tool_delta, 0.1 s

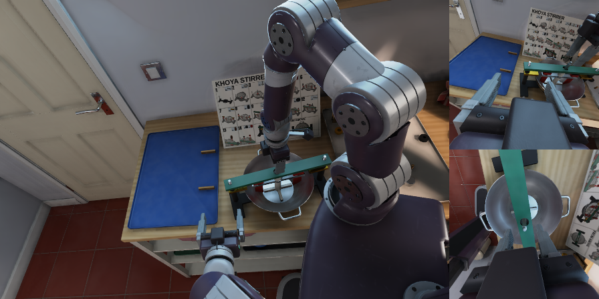R 42 729 458, 0 100 0, -19 0 98, 50. L -136 709 278, -5 40 92, 100 0 5, 94. Base. Camera 937, -14 80 58, 98 18 0

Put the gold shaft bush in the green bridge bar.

R501500496500500500500 L500500500 B500500500
